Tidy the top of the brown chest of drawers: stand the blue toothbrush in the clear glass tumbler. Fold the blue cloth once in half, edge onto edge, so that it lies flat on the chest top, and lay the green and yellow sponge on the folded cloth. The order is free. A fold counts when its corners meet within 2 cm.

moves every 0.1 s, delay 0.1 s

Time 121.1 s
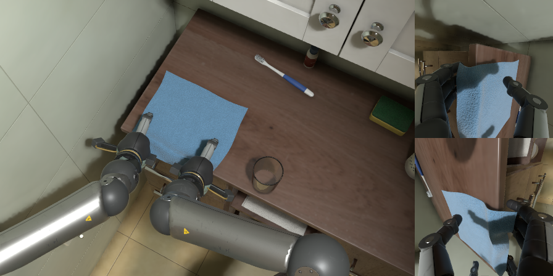C568 R501782348522577561464564432081t500450645i523548647m500548647r477548647e546699272 L462782366509568573533429562071t500545645i523456646m500456646r477456647e398713269

R499489498t500502500i500498500m500498500r500498500 L499489498t500498500i500502500m500502501r500502500
R499494498t500505500i500495500m500495500r500495500 L499494499t500495500i500505500m500505501r500505500
R499497498 L499497499
R499499498i500495500m500495500r500495500 L499500498t500495500i500505500m500505500r500505500
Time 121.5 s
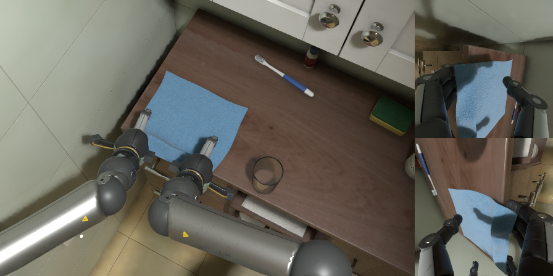C568 R501778347522577561464564432076t500452645i523546647m500546647r477546647e546699270 L462778366509568573533429562066t500543645i523459646m500459647r477458647e398712268

R498500497i500495500m500495500r500495500 L499500497t500495500i500505500m500505500r500500499
R498500496t500502500i500495500m500495500r500495500 L498499497t500495500i500505500m500505500r500499500
Rt500502500i500495500m500495500r500495500 L498499497t500495500i500505500m500505500
R499500497t500504500i500495500m500495500r500495500 L499500497t500495500i500505500m500505499
